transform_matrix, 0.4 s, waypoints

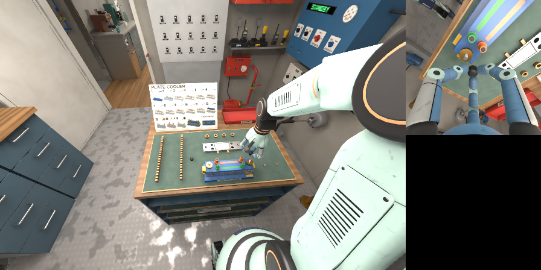R 388 -52 151, 0 -1 -100, 98 21 0, 19, tips 0 -19 145, 14 8 144, -14 8 144. Base. Head -5 49. Camera 46 204 680, 66 -5 -75, -8 -100 0
matrix: -0.206 0.979 0.001 0.388 0.979 0.206 -0.013 -0.052 -0.013 -0.001 -1.000 0.151; gripper: 0.019; thumb: 0.000 -0.019 0.145; index: 0.014 0.008 0.144; middle: -0.014 0.008 0.144
base: 0.000 0.000 0.000
head: -0.080 0.849

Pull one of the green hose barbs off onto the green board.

matrix: -0.301 0.954 -0.003 0.348 0.954 0.301 0.000 -0.012 0.000 -0.003 -1.000 0.149; gripper: 0.028; thumb: 0.000 -0.022 0.147; index: 0.019 0.011 0.147; middle: -0.020 0.011 0.147
